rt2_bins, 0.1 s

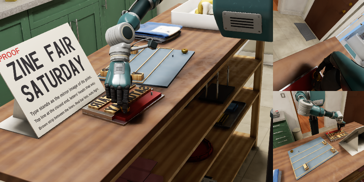R 366 168 43, 0 0 -100, -42 91 0, 11, tips 15 28 124, 15 65 126, 6 43 74, -10 40 65, -21 39 59. Base. Camera -291 1236 664, 45 -79 -41, -88 -48 -5

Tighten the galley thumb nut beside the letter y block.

0 128 128 128 129 129 127 255 128 129 128 128 128 128 128 128 128 128 128 128 128 128 128 128 128 128
